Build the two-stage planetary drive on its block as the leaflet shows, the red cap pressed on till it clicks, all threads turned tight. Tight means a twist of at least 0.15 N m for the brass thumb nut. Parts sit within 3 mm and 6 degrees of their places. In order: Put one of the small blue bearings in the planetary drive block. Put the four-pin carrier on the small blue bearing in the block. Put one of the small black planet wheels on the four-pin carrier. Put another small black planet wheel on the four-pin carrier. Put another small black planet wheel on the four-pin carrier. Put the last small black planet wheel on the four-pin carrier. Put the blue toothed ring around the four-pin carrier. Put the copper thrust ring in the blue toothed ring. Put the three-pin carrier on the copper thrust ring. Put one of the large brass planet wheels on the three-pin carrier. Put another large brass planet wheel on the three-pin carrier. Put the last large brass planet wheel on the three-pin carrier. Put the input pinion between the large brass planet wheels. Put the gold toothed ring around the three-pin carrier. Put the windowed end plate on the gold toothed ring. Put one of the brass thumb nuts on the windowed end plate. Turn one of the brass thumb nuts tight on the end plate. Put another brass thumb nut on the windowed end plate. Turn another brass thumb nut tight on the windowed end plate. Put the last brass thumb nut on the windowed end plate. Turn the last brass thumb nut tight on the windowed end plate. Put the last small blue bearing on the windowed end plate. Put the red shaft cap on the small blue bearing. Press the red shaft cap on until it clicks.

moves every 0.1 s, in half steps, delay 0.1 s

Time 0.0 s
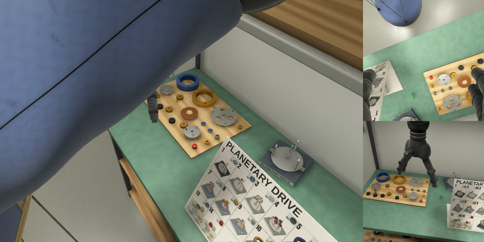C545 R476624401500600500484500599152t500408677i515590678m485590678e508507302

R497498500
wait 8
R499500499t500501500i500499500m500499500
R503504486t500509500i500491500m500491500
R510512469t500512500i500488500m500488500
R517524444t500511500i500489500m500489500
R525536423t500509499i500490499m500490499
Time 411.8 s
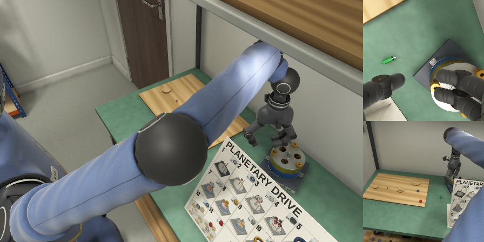C545 R569682403500600500600500507040t500463662i515526660m485526660e493587321

R472506525500482500500t500507499i500496500m500496500
R472506525500482500500t500506500
R472506525502482501500t500506500
R470506524502482501500t500504499i500498499m500498499e500498506
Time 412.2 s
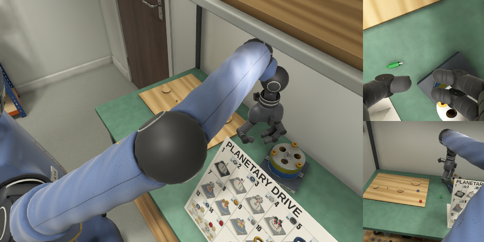C545 R564684408501600500598500519027t500472659i515522660m485522660e493587322

R470508522500482500500t500509496i500493497m500493497
R470506524500484500500t500501499i500498499m500498499
R472506525500484500500t500507497i500494498m500494498
R472506525500482500500t500498502i500504502m500504502
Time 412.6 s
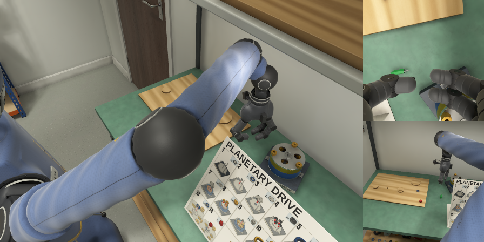C545 R558686413500600500595500531017t500478657i515518658m485518658e492586323

R472506525500482500500
R472506525502482501500
R472506525502482501500
R470508522499482502500e500498515
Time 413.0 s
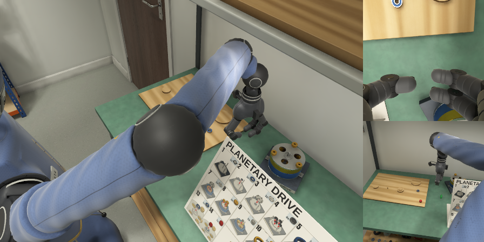C545 R552688418500600500590500544021t500477658i515521660m485521660e492585324

R470508524500484500500e499496516
R471506527500484500500
R472506525500482500500
R472506525500482500500e515516507
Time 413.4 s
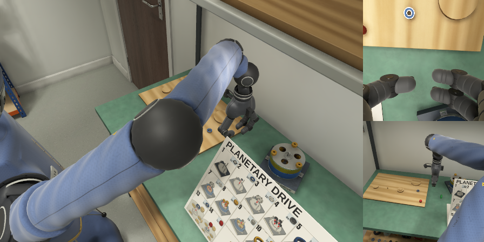C545 R547690423500600500584500554022t500477658i515521660m485522660e491584328

R470506524500482500500e523526501
R472508523500482500500
R472508523500482500500
R470506524500484500500
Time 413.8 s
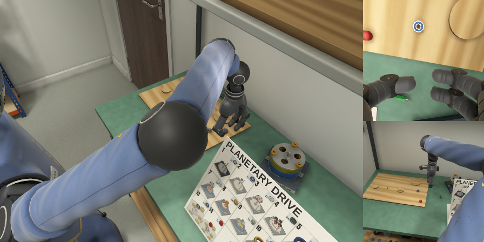C545 R541692428500600500576500565022t500477658i515521660m485522660e494587329

R470506524500484500500
R472508525500482500500
R472508525502482501500
R472506525502482501500
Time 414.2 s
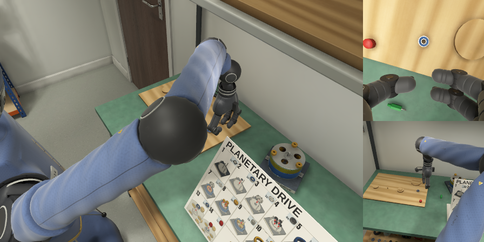C545 R535694433501600500567500574022t500477658i515521660m485522660e494587332

R472506523500482500500e499498518
R470508524500482500500e497496522
R470508524500484500500
R475506522500486500500
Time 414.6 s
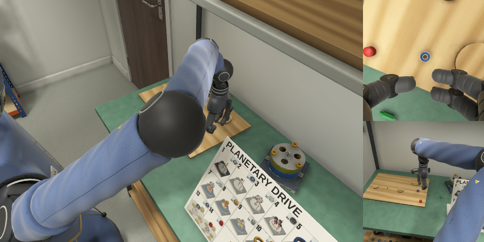C545 R530696438500600500557500582022t500477658i515521660m485522660e493586335

R480504519499486502500
R486500512
hold
hold
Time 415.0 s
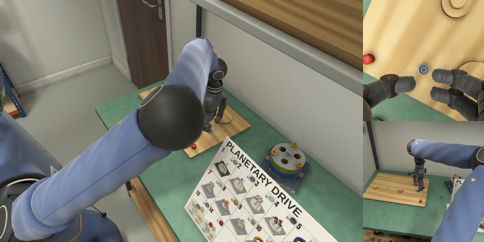C545 R527698441500600499550501586022t500477658i515521660m485522660e493586338

hold
R493512502501496498500
R489528503501492498500
R489542501500492500500e528534498
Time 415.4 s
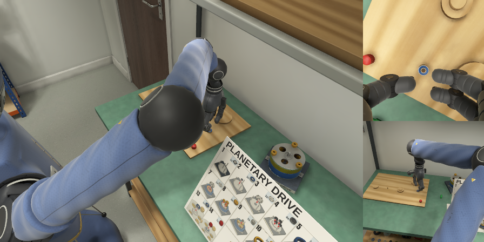C545 R526699441500600500549500587022t500477658i515521660m485522660e494587337

R494546500e541550496
R498540499
R499524502
R498508501
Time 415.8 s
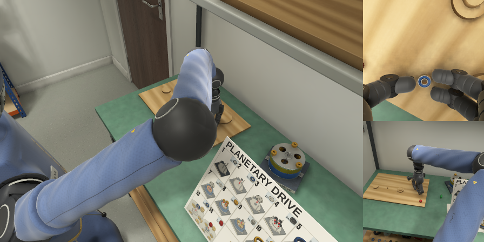C545 R525708441500600500546500589022t500477658i515521660m485522660e500594337

hold
Rt500500501
hold
Rt500505501i500497501m500496501
R496498501i500496500
R496494501i500495500m500495500
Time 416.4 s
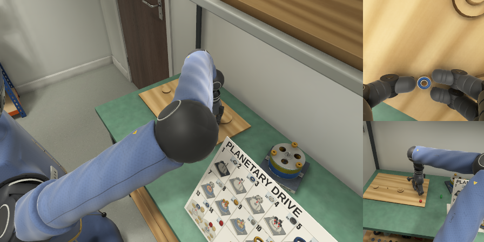C545 R525708441500600500546500589019t500479659i515520660m485520660e500594337

R498494499t500504500i500495500m500495500
R498494499t500503500i500495500m500495500
Rt500503500
Rt500500499i500499499m500499499
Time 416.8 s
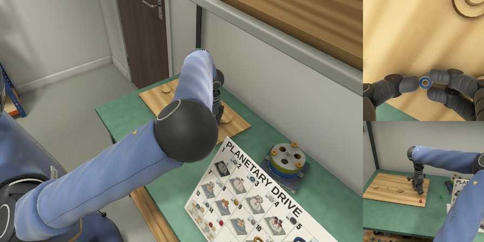C545 R525708441500600500546500589011t500482659i515516661m485516661e500594337

Rt500502497i500498498m500498498
Rt500504496i500497497m500496497
hold
Rt500505498i500495498m500495498
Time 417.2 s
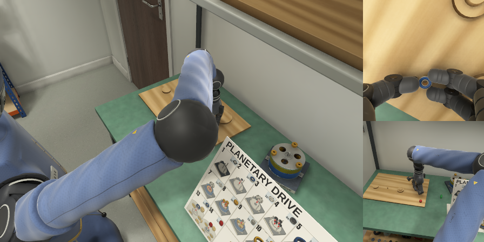C545 R525708441500600500546500589010t500483658i515515660m485515660e500594337

hold
hold
R498494501m500495497
R498492501
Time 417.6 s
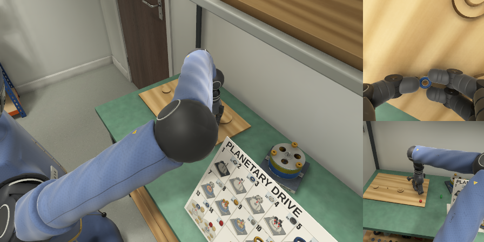C545 R525708441500600500546500589010t500483658i515515660m485515661e500594337

R498488501
R498484499
hold
hold
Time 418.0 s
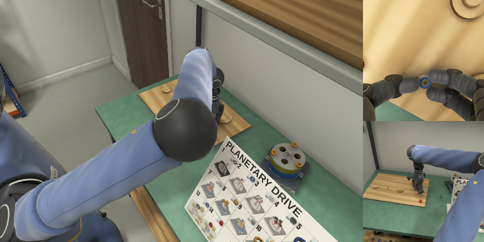C545 R525706441500600500546500589010t500483658i515515660m485515660e499593336

R498498501
hold
R498494501
R498480501
R498466499
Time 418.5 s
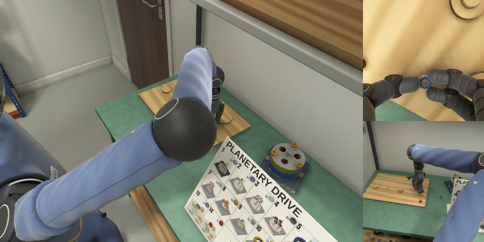C545 R525704441500600500546500589010t500483658i515515660m485515660e499592336

R503452497500494500500
R511450491500488500500t500504499i500495497e481478494
R522460482500478500500e481478492
R533474473500470500500
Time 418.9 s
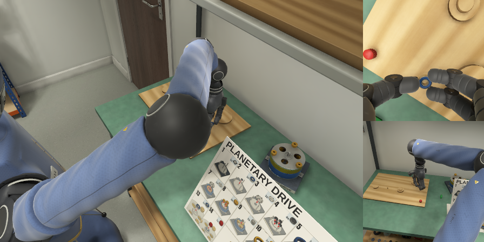C545 R528696439500600500538500592010t500483658i515515660m485515660e495588335

R541484469500464500500
R543488469498462499500
R542488471499462498500
R540488470499462498500
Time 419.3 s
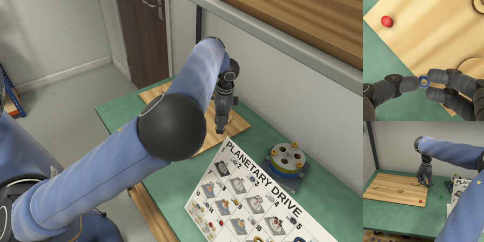C545 R537693433500600500512500599009t500482659i515514659m485514659e493586332

R542488467501462498500e502504486
R541486469500462500500e511514485
R541488467498464499500e510512488
R543488469498464499500e502502494
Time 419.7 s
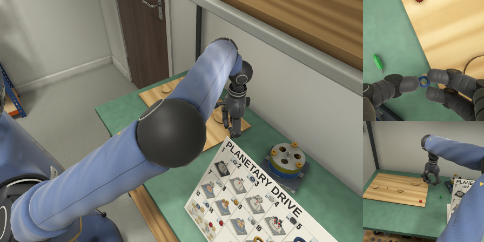C545 R547691426499600500485500599009t500482659i515514659m485514659e494587328

R541488469499462498500e496494499
R541486469499462498500e494494500
R541488469498462499500
R541488469500462500500e507508498
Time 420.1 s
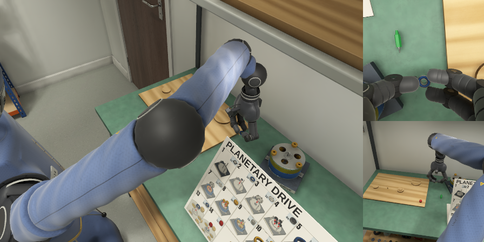C545 R556689419500600500458500591009t500482659i515514659m485514659e492585328

R541488469501462498500e515516492
R541488467501464498500
R541488469498464499500
R540486470498462499500
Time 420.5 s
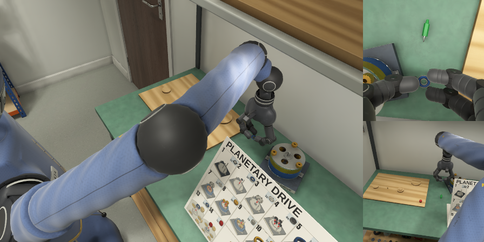C545 R565687412499600500435499576009t500482659i515514659m485514659e493586327

R540488470499462498500e508506507
R541488469499462498500t500506496m500497499e515516498
R541488467500462500500
R541488469500462500500
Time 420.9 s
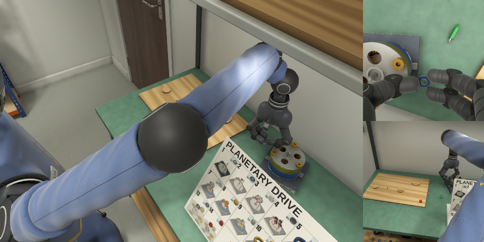C545 R574686405499600500417499555009t500482659i515514659m485514660e494587327

R540486470499462498500e506506514
R540486470499462498500e514516510
R541488467498464499500e520524508
R541488469498464499500e522526511
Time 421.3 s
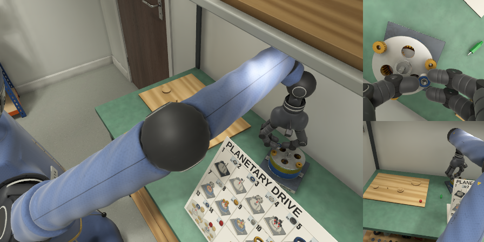C545 R584683399500600500405500531009t500482659i515514659m485514660e496589328

R533490474498470499500e518522510
R524492482498478499500e514518510
R511492491501488498500e510512507
hold
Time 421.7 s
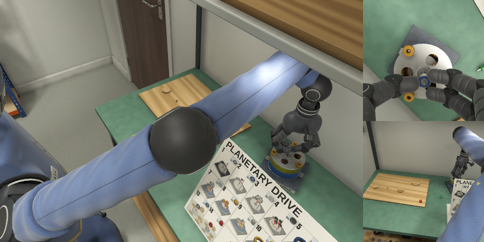C545 R590682394500600500401500514009t500482659i515514659m485514660e498591329

hold
R496496501498500499500
hold
hold
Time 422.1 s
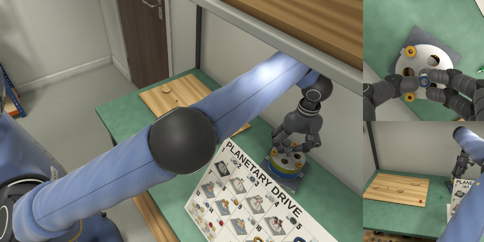C545 R589682394500600500401500514009t500482659i515514659m485514660e498591330

R498502501
R499506504500498500500
hold
R497500503
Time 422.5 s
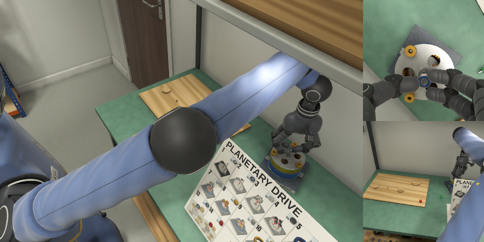C545 R590683395500600500401500513009t500482659i515514659m485514660e498592330

hold
hold
R496500499
R497504497i500497499
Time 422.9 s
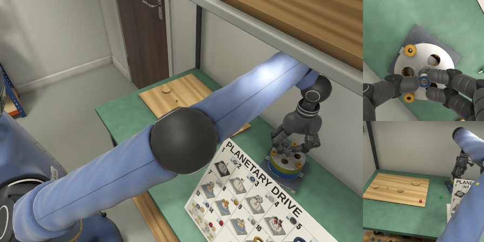C545 R590684395500600500401500513009t500482659i515514659m485514660e498592329

R497506497
R496504499
hold
R498500501
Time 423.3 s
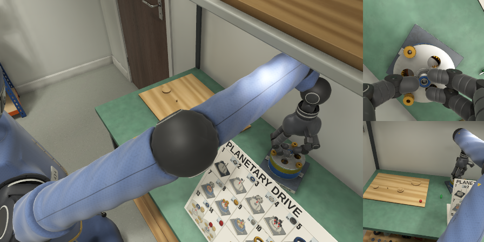C545 R590685394500600500401500513010t500482659i515515660m485515660e499593328

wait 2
Rt500503498i500498499m500498499
Rt500500501i500499500m500499500
Rt500498500i500502500m500502500
Rt500497500i500503500m500503500
Rt500495500i500505500m500505500
Rt500495500i500505500m500506500
Rt500497500i500504500
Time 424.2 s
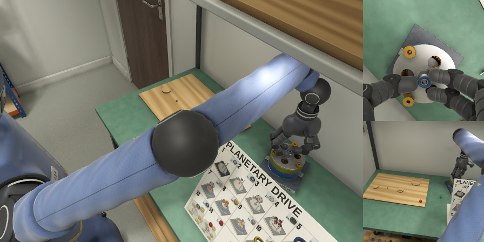C545 R590685394500600500401500513017t500479659i515518660m485518660e499593329

hold
hold
hold
R498492501
R498482499
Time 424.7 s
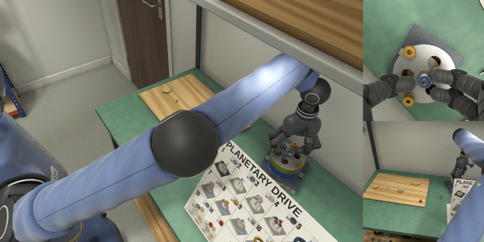C545 R590685394500600500401500513022t500477659i515521660m485522660e499593329

R506478500
R520486498
R524500497
R520510498
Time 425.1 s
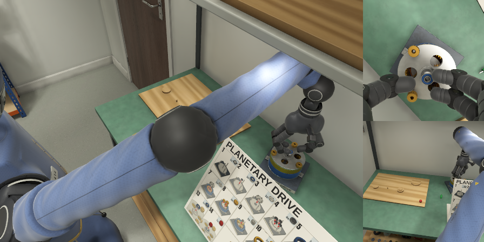C545 R592683394500600500401500513022t500477659i515521660m485522660e499593332

R509516498
R500520500
R498524499i500501501
R498532499m500501502
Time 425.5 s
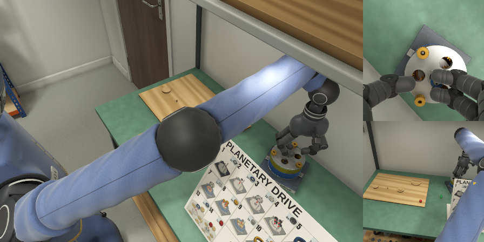C545 R594685394500600500401500513021t500477659i515520658m485520658e501595332

R500538500m500502503
R500536500i500503504
R500532500501500498500i500504504m500503504
R500532500i500504505m500503505
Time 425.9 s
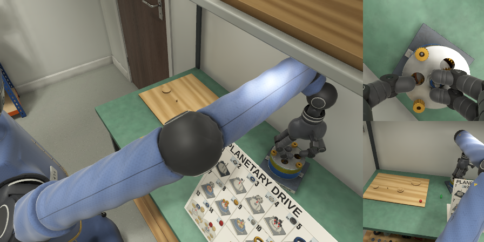C545 R594689394499600500401499513021t500477659i515520657m485520657e502597331

R501534498i500505506
R502534499m500505507
Ri500507508
Rm500506508
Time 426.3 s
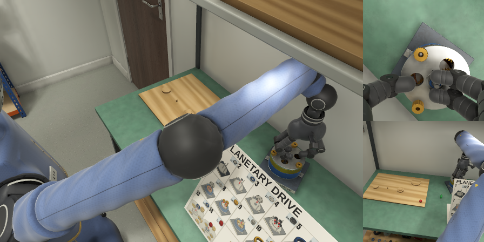C545 R594689394499600501401499513020t500477659i515519656m485519656e503598331

Ri500508509m500506509
R502526499i500508509m500507509
R502512499i500509510m500507510
R496496499m500507509
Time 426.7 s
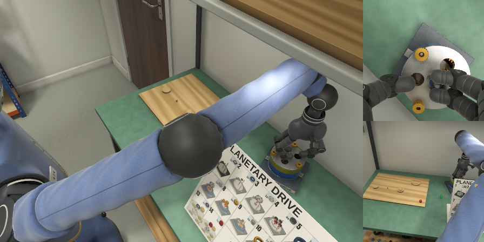C545 R595689394499600501401498513021t500477659i515520658m485521659e502598332

R487482500i500508508m500507508
R476476503
R465472506i500506503m500506503
R470474503i500499497m500499497
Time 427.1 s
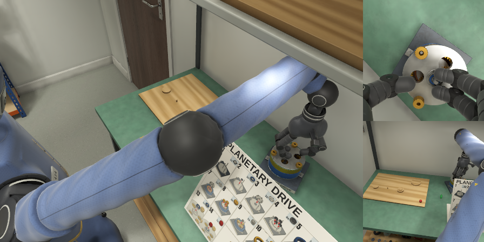C545 R593686394499600500401499513028t500477659i515527667m485527667e500594329

R482484503i500495494m500495494
Ri500494494m500495494
R498500501
hold
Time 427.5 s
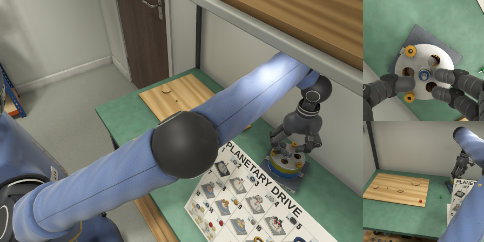C545 R590683395500600500401500513024t500477659i515523661m485522661e499593328

hold
hold
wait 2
R493484502t500499500
R484474504
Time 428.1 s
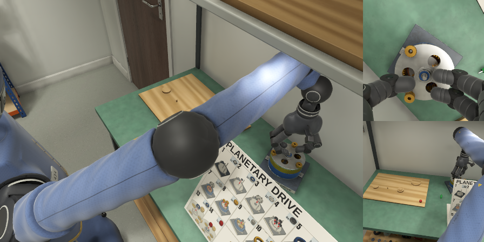C545 R590683394500600500401500513023t500477659i515522660m485522660e499593328

R459482512
R433502521
R410516527
R398520532
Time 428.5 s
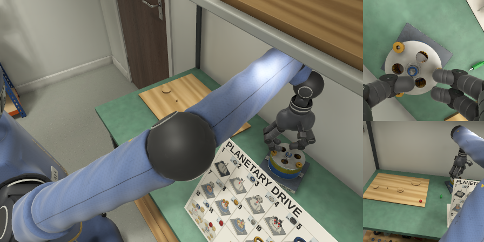C545 R580682397501600500401501513024t500476659i515522660m485522660e496591321

R391522536e494500458
R389520535e494500465
R389520535e499504470
R391522536e501506475
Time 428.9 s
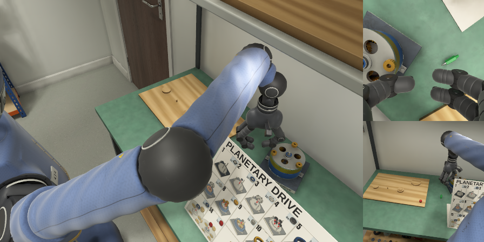C545 R558687404501600500401501513024t500476659i515522660m485522660e494590313

R391522536e503506482
R391522536e504508487
R389520535e504508493
R389522535e505506497
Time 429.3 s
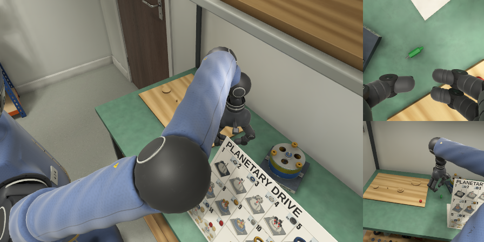C545 R535692412501600500401501513024t500476659i515522660m485522660e494590310

R391520534e505506504
R398520534e506506508
R419516526e508506509
R444510519e508506507
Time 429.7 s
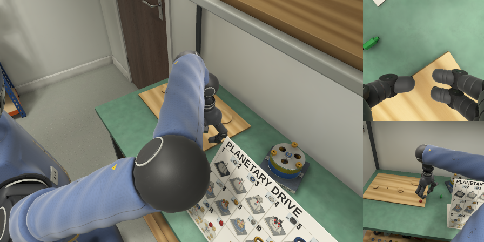C545 R514696418502600499401502513024t500476659i515522660m485522660e494589312

R472504510e506506502
Re504506499
R498498501501502502500
hold
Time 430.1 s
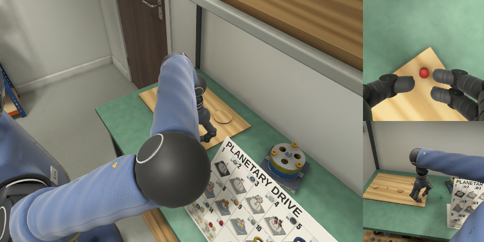C545 R509697420501600500401501513024t500476659i515522660m485522660e494590312

hold
hold
hold
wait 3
R499514502
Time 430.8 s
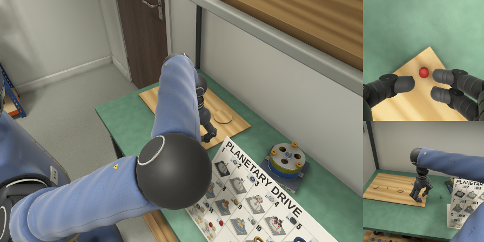C545 R509698420500600500401500514024t500476659i515522660m485522660e495590312

R499530502
R499544502
R498544501e517522505
R496536499
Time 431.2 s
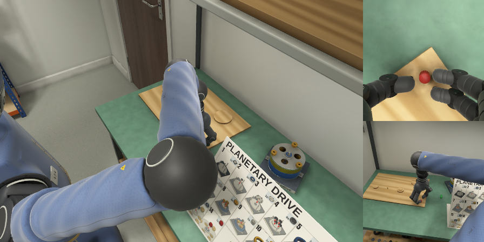C545 R509706420500600500401500514024t500476659i515522660m485522660e498594314

R498522499
R498510501
Ri500501500m500501500
Rt500501500
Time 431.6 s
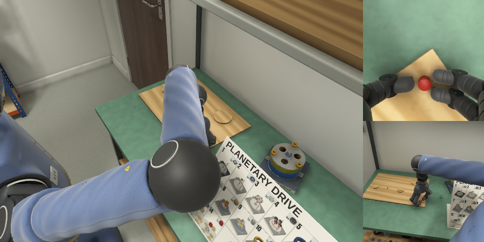C545 R509709420500600500401500514024t500476658i515522659m485522659e499595314

hold
R498504501t500504501i500497501m500497501
R498498501t500505501i500496501m500496501
R498494501
Rt500504500i500495500m500495500
Rt500503500i500495500m500495500
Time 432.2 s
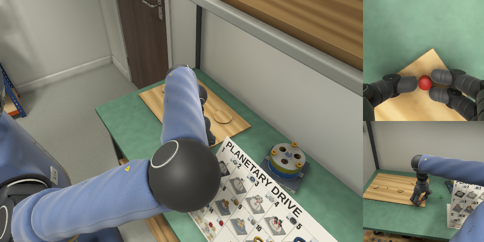C545 R509708420500600500401500514015t500481659i515518660m485518660e499595314

Rt500503500i500495500m500495500
Rt500503500i500495500m500495500
Rt500499500i500495500m500498500
Rt500501498i500499499m500499499
